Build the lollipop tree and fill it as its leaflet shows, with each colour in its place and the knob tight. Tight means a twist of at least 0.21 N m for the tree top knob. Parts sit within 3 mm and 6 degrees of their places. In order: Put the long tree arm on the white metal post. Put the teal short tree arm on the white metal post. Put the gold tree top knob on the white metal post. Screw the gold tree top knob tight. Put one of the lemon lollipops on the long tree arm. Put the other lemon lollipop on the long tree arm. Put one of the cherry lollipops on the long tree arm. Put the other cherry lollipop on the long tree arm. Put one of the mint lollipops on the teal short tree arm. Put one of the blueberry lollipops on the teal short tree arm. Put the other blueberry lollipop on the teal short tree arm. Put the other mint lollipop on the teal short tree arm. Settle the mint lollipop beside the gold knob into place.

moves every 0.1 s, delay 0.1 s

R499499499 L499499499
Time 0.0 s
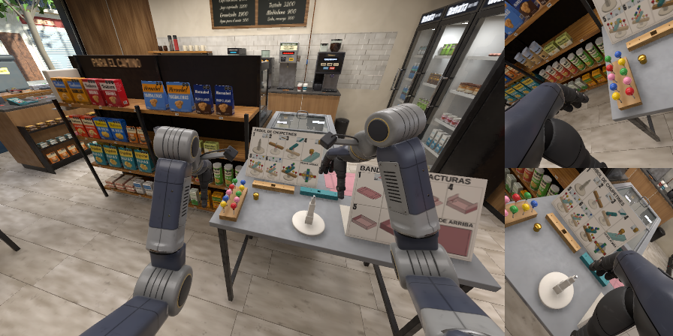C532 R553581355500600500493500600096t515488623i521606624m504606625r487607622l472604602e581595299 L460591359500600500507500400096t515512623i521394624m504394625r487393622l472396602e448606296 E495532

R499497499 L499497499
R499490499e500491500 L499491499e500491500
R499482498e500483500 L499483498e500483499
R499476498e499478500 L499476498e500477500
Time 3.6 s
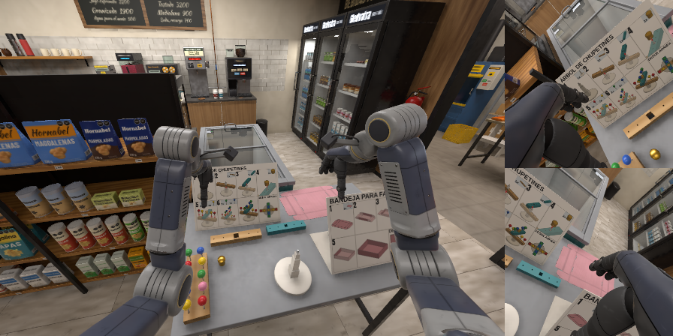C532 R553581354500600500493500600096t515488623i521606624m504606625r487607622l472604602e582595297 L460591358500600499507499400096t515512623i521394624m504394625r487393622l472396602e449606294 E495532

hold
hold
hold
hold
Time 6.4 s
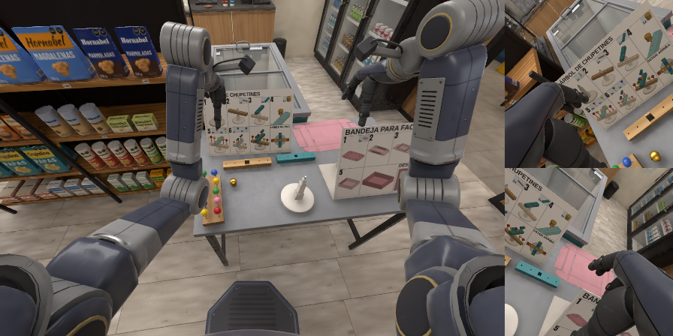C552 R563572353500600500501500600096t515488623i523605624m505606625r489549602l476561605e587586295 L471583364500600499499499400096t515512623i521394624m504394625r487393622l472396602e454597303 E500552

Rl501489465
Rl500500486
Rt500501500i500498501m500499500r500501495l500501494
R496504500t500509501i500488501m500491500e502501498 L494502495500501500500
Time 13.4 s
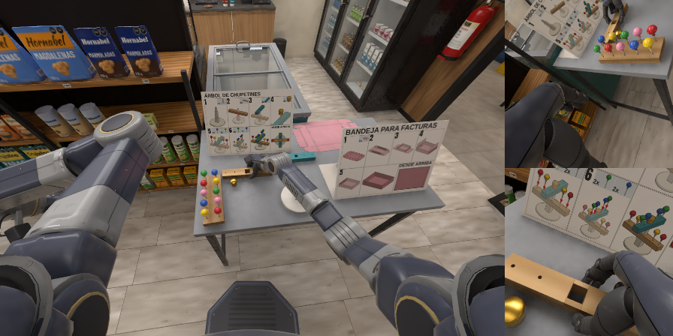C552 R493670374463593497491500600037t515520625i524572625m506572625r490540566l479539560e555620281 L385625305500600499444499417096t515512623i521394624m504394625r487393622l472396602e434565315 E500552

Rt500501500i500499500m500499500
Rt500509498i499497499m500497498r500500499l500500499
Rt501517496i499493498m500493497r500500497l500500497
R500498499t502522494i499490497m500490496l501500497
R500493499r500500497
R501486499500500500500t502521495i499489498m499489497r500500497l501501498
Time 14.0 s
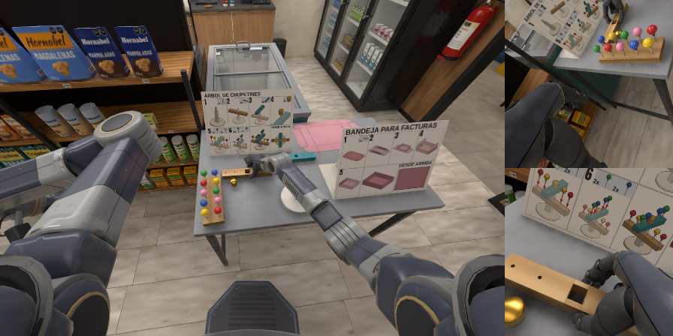C552 R493670374463593497491500600033t515522624i524570625m507570625r490540564l479539557e555620281 L385625305500600499444499417096t515512623i521394624m504394625r487393622l472396602e434565315 E500552

R501481499r500500497l500500498
R500477500r500500497l500500498
R500480499i499489497r500500497l500500498
R501485498
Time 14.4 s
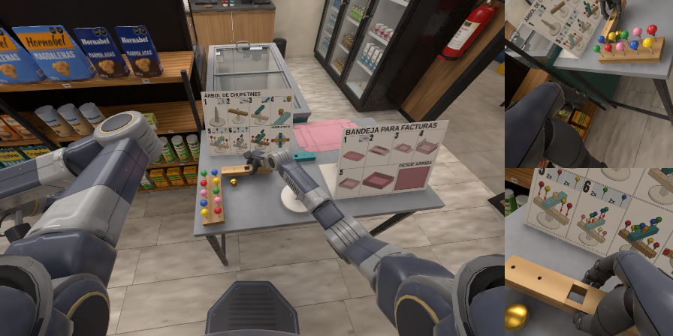C552 R493663374463593497492500600033t515522624i524570626m506570625r490540560l479539555e555620281 L385625305500600499444499417096t515512623i521394624m504394625r487393622l472396602e434565315 E500552

R501491498r500501498l500501498
hold
hold
Rr499501499l500501499
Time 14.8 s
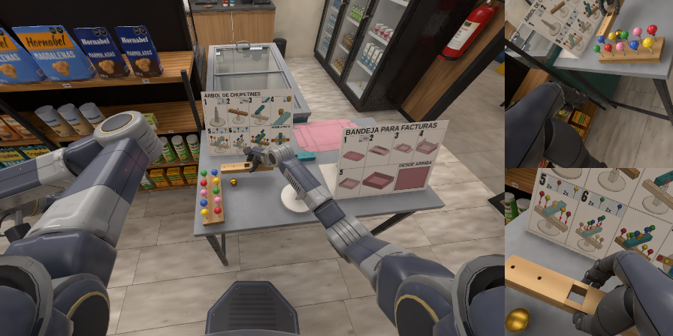C552 R493659373463593497492500600033t515522624i524570625m506570625r490541557l479541552e556619281 L385625305500600499444499417096t515512623i521394624m504394625r487393622l472396602e434565315 E500552

R501498499
R506492497e506498501
R513484494r500501499
R521475491
R525468487
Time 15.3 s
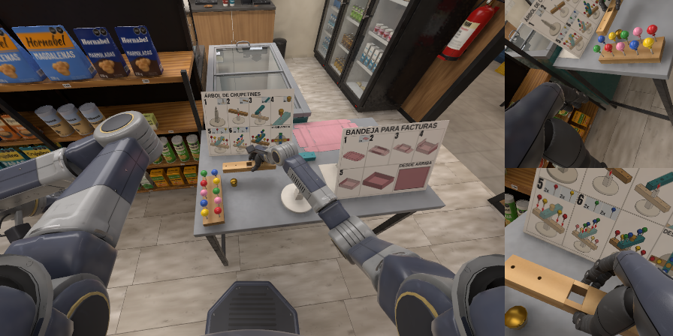C552 R497655372463593497492500600033t515522624i524570625m506570625r490542557l478541551e558620281 L385625305500600499444499417096t515512623i521394624m504394625r487393622l472396602e434565315 E500552

R529463483
R531461481499500501500
R532462480
R534465479
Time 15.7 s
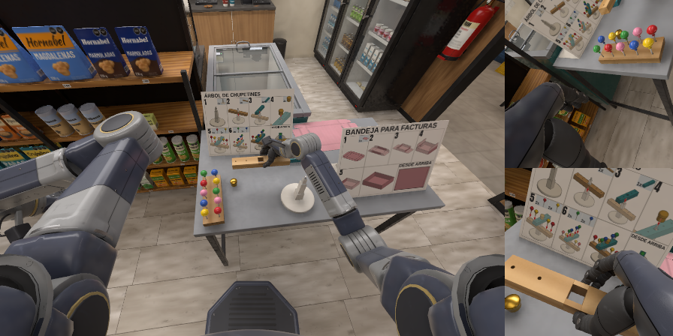C552 R509639365462592497492500600033t515522624i524570625m506569625r490542556l478541551e563621276 L385625305500600499444499417096t515512623i521394624m504394625r487393622l472396602e434565315 E500552

R538472477e515502488
R542480475500499500500e515504482
R545489473
R545495472499499501500
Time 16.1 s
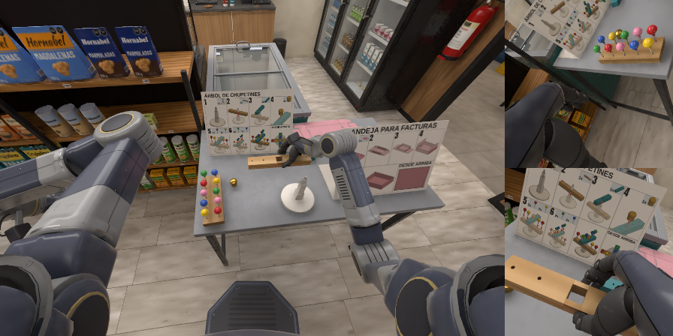C552 R526628355462592497492499600033t515522624i524570625m506569625r490542556l478541551e569623269 L385625305500600499444499417096t515512623i521394624m504394625r487393622l472396602e434565315 E500552

R542498473
R538499476
R530500482
R521500487
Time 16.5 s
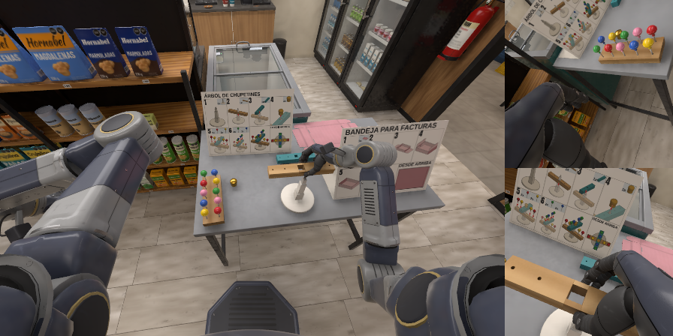C552 R543628344461592497492500600033t515522624i524569625m506569625r490542556l478541551e570627259 L385625305500600499444499417096t515512623i521394624m504394625r487393622l472396602e433565315 E500552

R511500493
hold
R500499499
hold
hold
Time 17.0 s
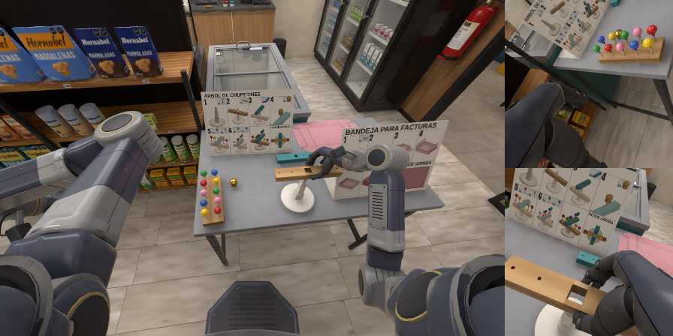C552 R547628342461592496491500600033t515522624i524570625m506569625r490542556l478541551e570628256 L385625305500600499444499417096t515512623i521394624m504394625r487393622l472396602e434565315 E500552

hold
R500505498501500501500
R500512497501501502500
R500517498
R500519499
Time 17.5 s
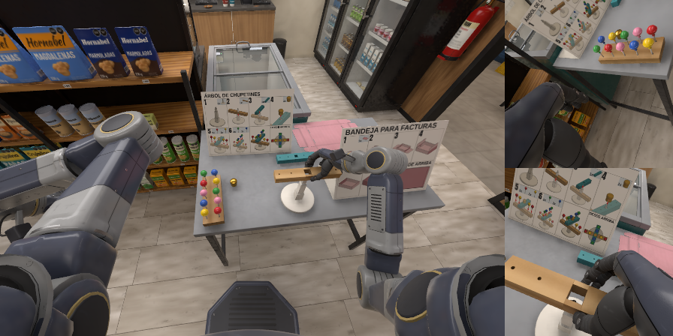C552 R546630342460592497492500600033t515522624i524570625m506569625r490542556l478541551e568629254 L385625305500600499444499417096t515512623i521394624m504394625r487393622l472396602e433565315 E500552

R500518499
R500515499
R500509498
hold
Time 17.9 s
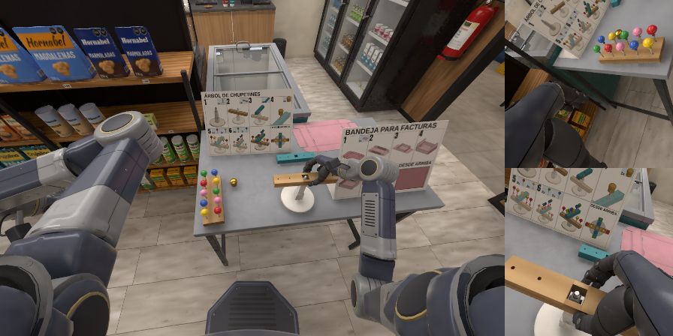C552 R546638342460591497492500600033t515522624i524570625m506569625r490542556l478541551e564630250 L385625305500600499444499417096t515512623i521394624m504394625r487393622l472396602e434565315 E500552

hold
hold
R500499499500501500500
hold
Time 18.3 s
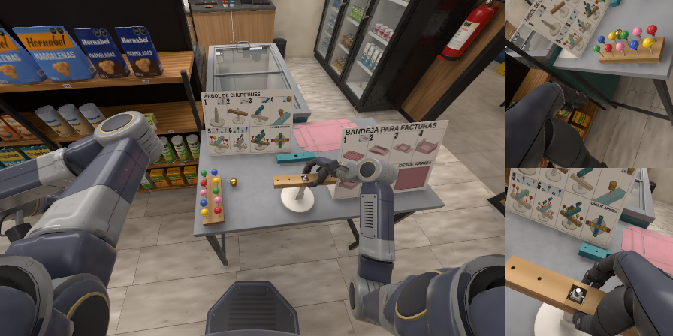C552 R546639342460592497492500600033t515522624i524570625m506569625r490542556l478541551e564631250 L385625305500600499444499417096t515512623i521394624m504394625r487393622l472396602e434565315 E500552

hold
R500500499
R500501499
R500502499
hold
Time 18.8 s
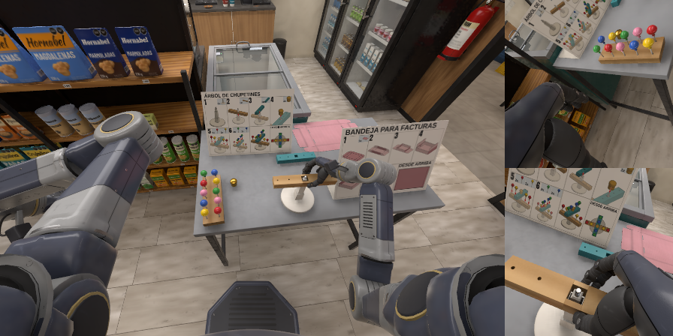C552 R546640342460592497493500600033t515522624i524570625m506569625r490542556l478541551e563631249 L385625305500600499444499417096t515512623i521394624m504394625r487393622l472396602e434565315 E500552

hold
hold
R501502499
R501506499500500499500
R501509499
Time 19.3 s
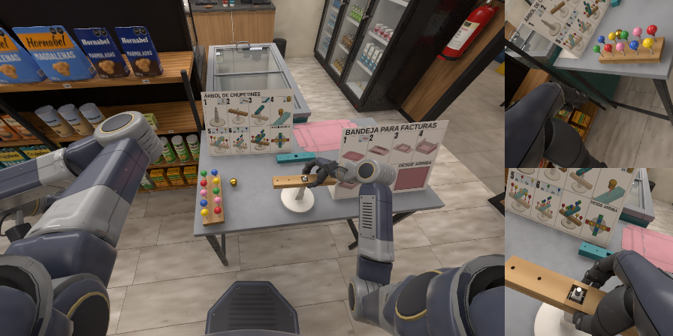C552 R546641342460592497493500600033t515522624i524570625m506569625r490542556l478541551e563631249 L385625305500600499444499417096t515512623i521394624m504394625r487393622l472396602e434565315 E500552

R500512499
R501514499
R501514499
R500514499
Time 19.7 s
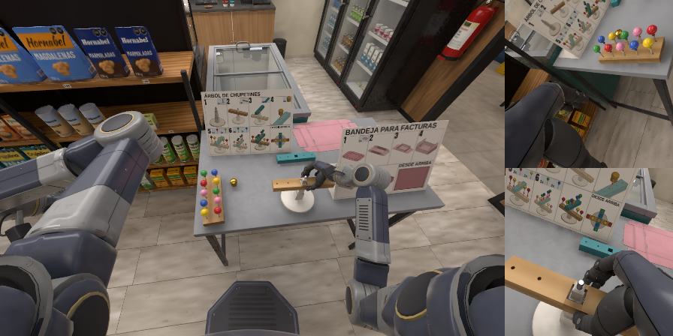C552 R546646342461592497493500600032t515522624i524569625m506569625r490542556l478541551e560632247 L385625305500600499444499417096t515512623i521394624m504394625r487393622l472396602e434565315 E500552

R499514499
R499513498
R500512498
R500510499
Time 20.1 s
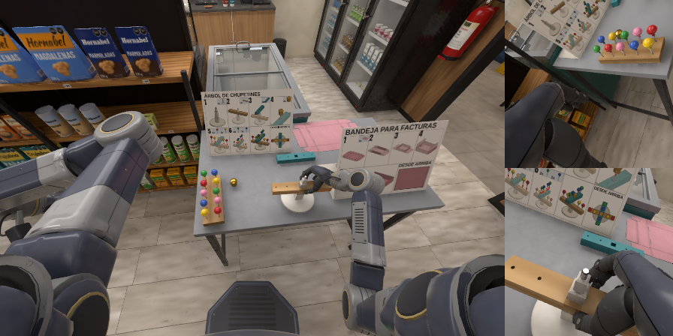C552 R546652342461592497493500600032t515522624i524569625m506569625r490542556l478541551e558632245 L385625305500600499444499417096t515512623i521394624m504394625r487393622l472396602e434565315 E500552

R500507500
R500503500500497500500
R500500500500495500500
R500499500500494500500
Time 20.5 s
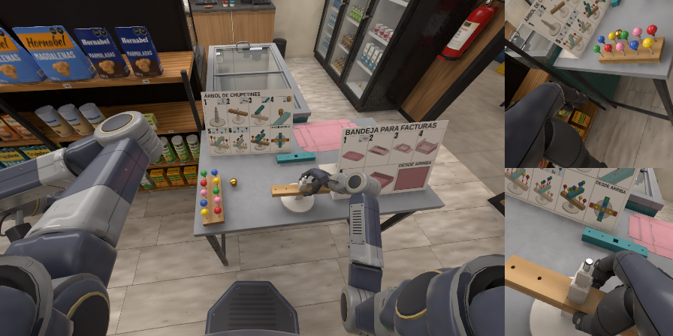C552 R546656342461592497491500600033t515522624i524569625m506569625r490542556l478541551e558632245 L385625305500600499444499417096t515512623i521394624m504394625r487393622l472396602e434565315 E500552

R500499500500494500500
R500499499500496500500
hold
hold
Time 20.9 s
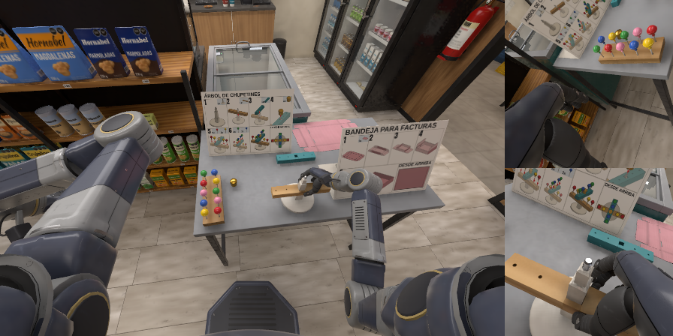C552 R546656342461592493484500599033t516521624i524569625m506569625r490542556l478541551e560632247 L385625305500600499444499417096t515512623i521394624m504394625r487393622l472396602e433565315 E500552

hold
R499499499t500522494m500491497r500501499
R498500499
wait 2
R499500498500503501500
R499500497500506501500
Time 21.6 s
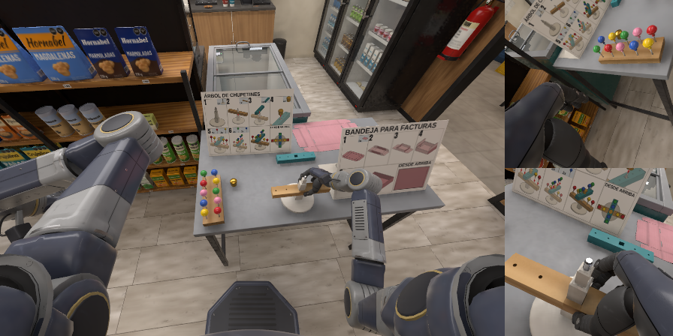C552 R546656342461592494484500599032t516521624i524569625m506569625r490543556l478541551e560632247 L385625305500600499444499417096t515512623i521394624m504394625r487393622l472396602e433565315 E500552

R500500497500506500500
R500500497500505500500
hold
R500500498500502500500
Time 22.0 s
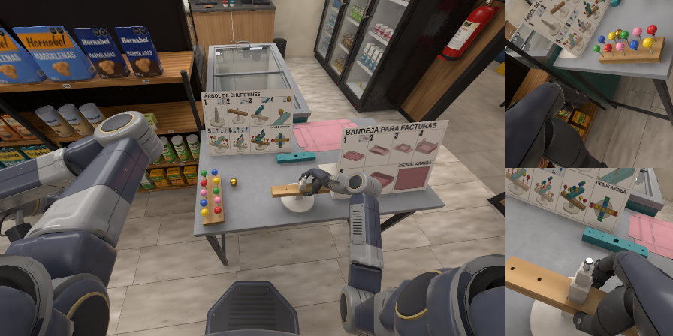C552 R546656341460592497493500600032t514522624i524570625m506570625r490543556l478541551e557633244 L385625305500600499444499417096t515512623i521394624m504394625r487393622l472396602e434565315 E500552

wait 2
Rt501516496i499492498m500492497
Rt500506499i500497499m500497499
Rt500499500i500501500m500501500
Rt500498500i500502500m500502500
Rt500497500i500503500m500503500
R500500499t500496500i500504500m500504500
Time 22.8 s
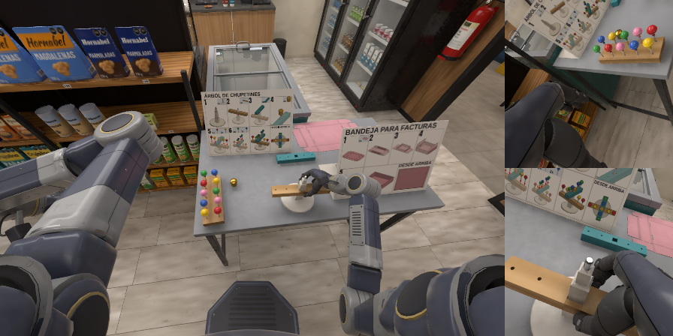C552 R546656341460592498494500600036t514520624i524572625m506572625r490543556l478541551e557633244 L385625305500600499444499417096t515512623i521394624m504394625r487393622l472396602e434565315 E500552

Rt500490500i500511500m500511500r500498504l500499502
Rr500499504l500498505
Rt501494500r500498507l500499504
hold
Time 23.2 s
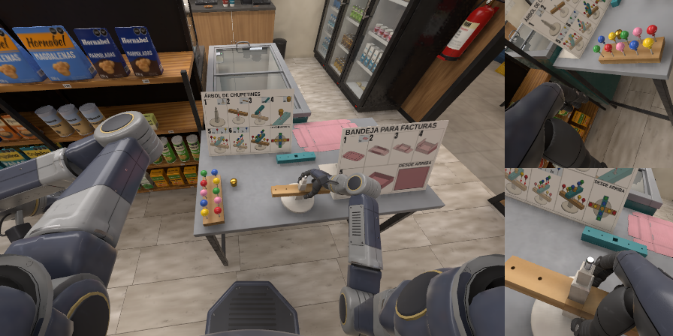C552 R546656341460592498494500600054t514512624i524581625m506582625r490541559l478540553e557633244 L385625305500600499444499417096t515512623i521394624m504394625r487393622l472396602e434565315 E500552

Rr500500503l500500502
Rr500500502
R501498499r500500502
R504491500l501500502
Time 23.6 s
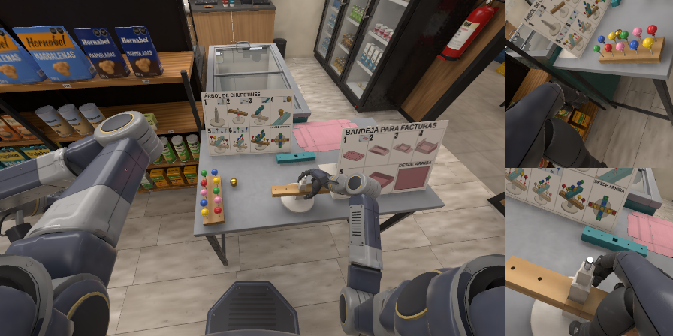C552 R546656341460592498494500600059t515510624i524583625m506584625r490541564l478540557e557633244 L385625305500600499444499417096t515512623i521394624m504394625r487393622l472396602e434565315 E500552

R508482500r500500502e513498507
R511473500
R513467499l500499501
R512463500
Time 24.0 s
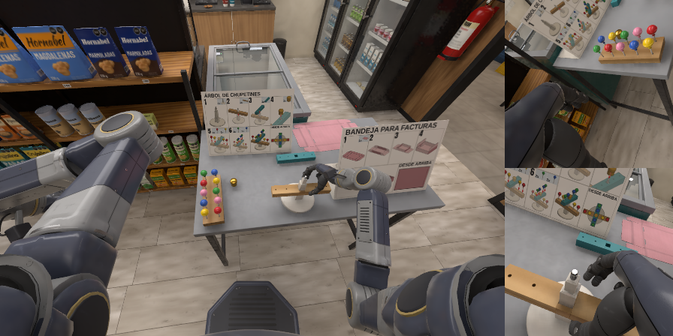C552 R550647342460592498494500600059t515510624i524583625m506584625r490540566l479540559e561632246 L385625305500600499444499417096t515512623i521394624m504394625r487393622l472396602e434565315 E500552

R509462501
R505463508500500498500
R500468516500499495500
R496483531500499492500
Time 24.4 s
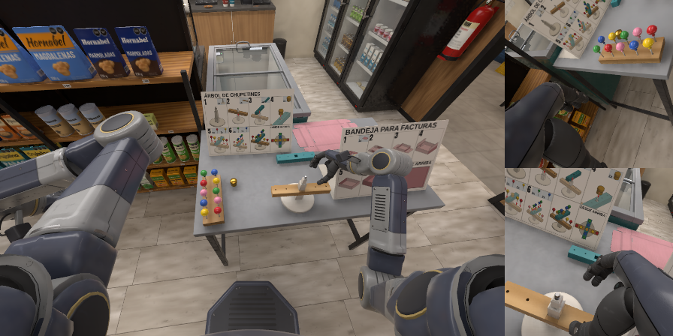C552 R553631344462593498494500600059t515510624i524583625m506584625r490540566l478539559e569628254 L385625305500600499444499417096t515512623i521394624m504394625r487393622l472396602e434565315 E500552

R495501543501499490500
R495516546502498489500
R496525545502499490500e504485526
R495529542502499491500
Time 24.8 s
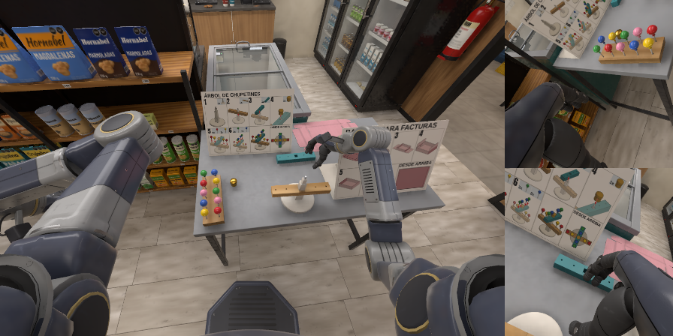C552 R551633362477597497491501600059t515510624i524583625m506584625r490540566l478539559e576621268 L385625305500600499444499417096t515512623i521394624m504394625r487393622l472396602e434565315 E500552

R495531540502499491500
R494532539502499491500
R494533539502499491500
R495532537502500492500
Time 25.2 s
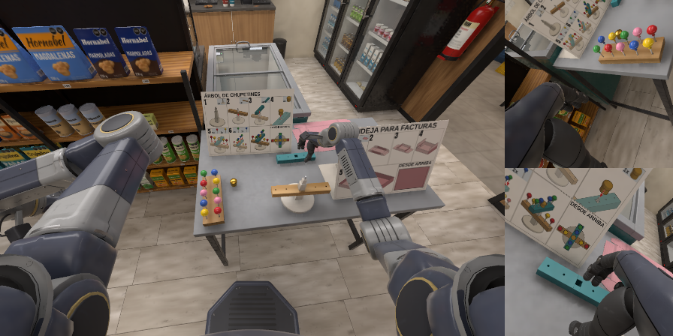C552 R550646381490599498490501599059t515510624i524583625m506584625r490540566l478539559e575615280 L385625305500600499444499417096t515512623i521394624m504394625r487393622l472396602e433565315 E500552

R496528532502500493500
R497521524502499494500
R498515517502499496500
R500508508
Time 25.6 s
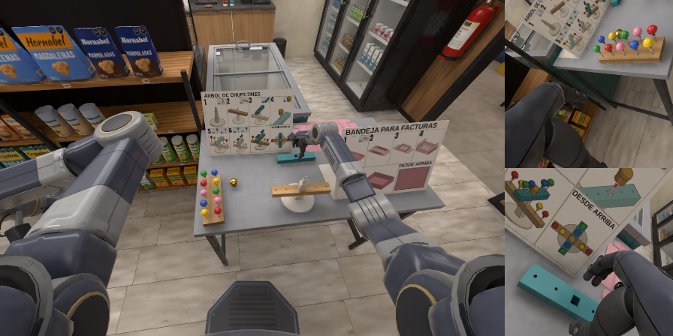C552 R548658395499600499489501599059t515510624i524583625m506584625r490540566l478539559e568606292 L385625305500600499444499417096t515512623i521394624m504394625r487393622l472396602e434565314 E500552

R501502501501501499500
hold
hold
hold
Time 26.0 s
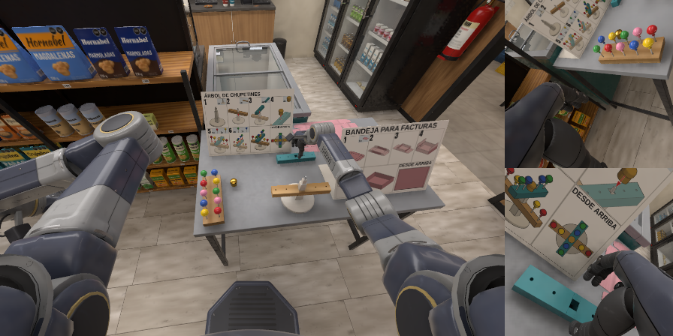C552 R548658395500600500489500599059t515510624i524583625m506584625r490540566l478539559e567606293 L385625305500600499444499417096t515512623i521394624m504394625r487393622l472396602e433565315 E500552

hold
R501500499
hold
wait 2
R501507499
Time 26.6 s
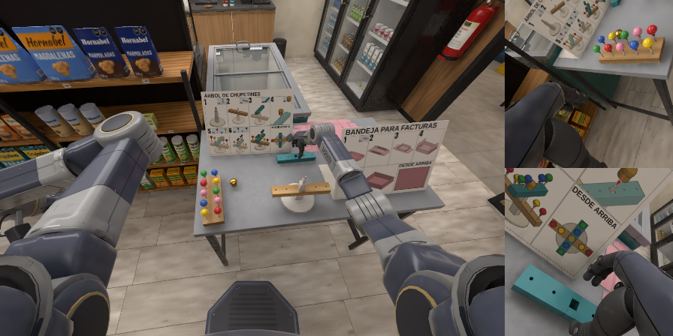C552 R549659395500600500489500599059t515510624i524583625m506584625r490540566l478539559e567606293 L385625305500600499444499417096t515512623i521394624m504394625r487393622l472396602e433565315 E500552

R502515499
R502519499
R502520499
R501519499
